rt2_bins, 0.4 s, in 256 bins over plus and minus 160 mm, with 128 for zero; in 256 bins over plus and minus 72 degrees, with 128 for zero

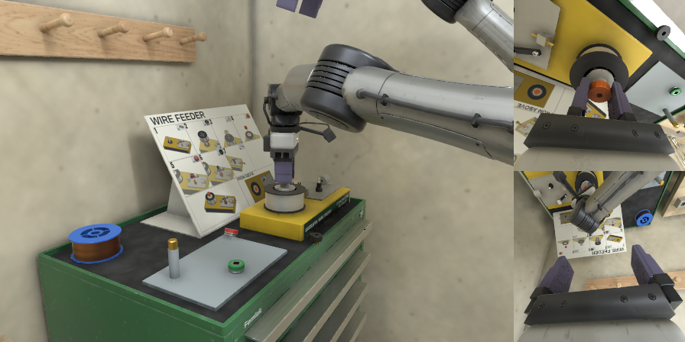R 554 -99 484, 34 -1 -94, 0 100 -1, 94. L 600 -139 126, 0 0 -100, -31 95 0, 32. Base. Camera 208 663 351, 49 -84 -23, -86 -50 -1

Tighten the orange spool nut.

0 128 128 128 128 128 128 0 129 128 128 129 128 45 193 128 128 128
